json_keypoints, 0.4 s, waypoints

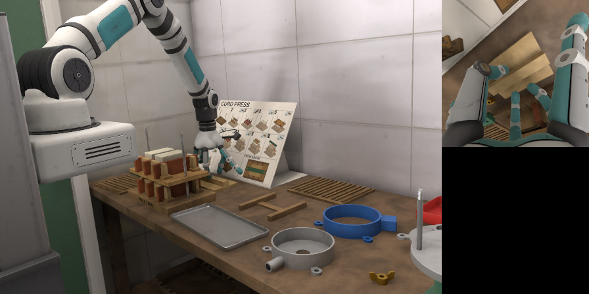R 612 202 50, 0 0 -100, -100 5 0, 48, tips 0 -32 147, 109 -35 133, 19 26 147, -19 26 147, -113 -36 129. Base. Camera -241 -822 423, 65 73 -21, 73 -67 -9
{"arm": {"points": [612.3, 202.2, 170.3, 646.3, 200.3, 50.3, 578.1, 203.9, 50.4], "thumb": [0.0, -32.1, 146.8], "index": [108.6, -35.5, 133.0], "middle": [19.2, 26.4, 146.6], "ring": [-18.5, 25.7, 146.6], "little": [-112.8, -36.2, 129.1]}, "base": [0.0, 0.0, 0.000]}

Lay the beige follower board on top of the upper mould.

{"arm": {"points": [613.1, 202.6, 150.5, 647.2, 200.7, 30.4, 578.8, 204.3, 30.5], "thumb": [0.0, -31.6, 146.2], "index": [112.4, -36.6, 129.2], "middle": [18.7, 25.9, 146.8], "ring": [-18.8, 26.0, 146.7], "little": [-112.8, -35.9, 129.1]}}
